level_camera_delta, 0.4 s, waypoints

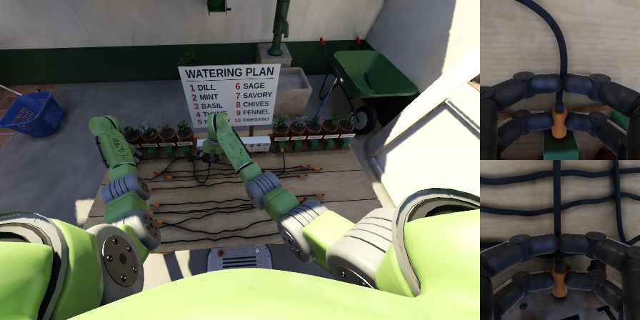R -155 695 434, -29 96 -5, -96 -29 -5, 0, tips 18 -8 131, 18 6 131, -18 10 130, -18 -12 130. L -541 697 412, -14 99 -5, -99 -14 -4, 0, tips 19 8 130, 18 -6 131, -18 -11 129, -18 11 128. Base. Camera 738, 0 85 53, 100 0 0

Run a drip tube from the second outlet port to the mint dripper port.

R499500501500500500500t500520482i500470473m500473478r500528478 L499500507501500500500t500481484i500529474m500527479r500474481 B500500500
